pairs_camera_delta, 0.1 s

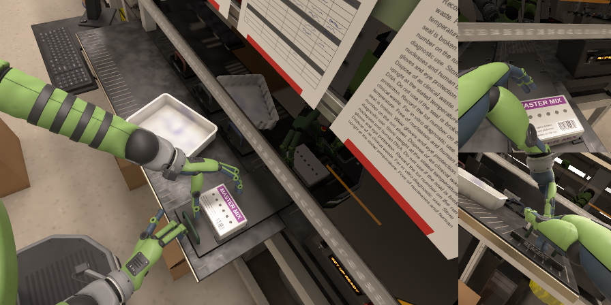R -158 247 694, 27 18 95, 62 -78 -3, 0, tips 73 112 91, 22 80 122, 4 84 130. L -31 130 705, 29 84 46, -83 46 -31, 115, tips 15 23 142, 23 -107 144, 6 -107 144. Camera 1725, 10 -57 -82

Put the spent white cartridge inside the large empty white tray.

R: position x=+0 y=+0 z=+0 index index_x=+0 index_y=+0 index_z=+0 middle middle_x=+0 middle_y=+0 middle_z=+0 | L: position x=+4 y=+24 z=+18 rotation rx=-0.1 ry=+0.1 rz=+0.2 grip=-1 thumb thumb_x=+0 thumb_y=+0 thumb_z=+0 index index_x=+0 index_y=+1 index_z=+0 middle middle_x=+0 middle_y=+1 middle_z=+0
